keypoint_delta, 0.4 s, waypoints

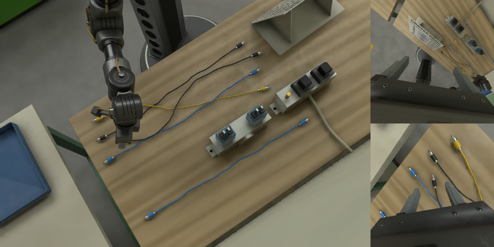R -292 1044 241, -31 94 -14, -4 14 99, 61. L 268 540 642, 0 100 0, -49 0 -87, 110. Base. Camera 1111, -8 96 26, 100 8 0

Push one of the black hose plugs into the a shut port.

R492528481509516563513494499 L500500500 B500500500
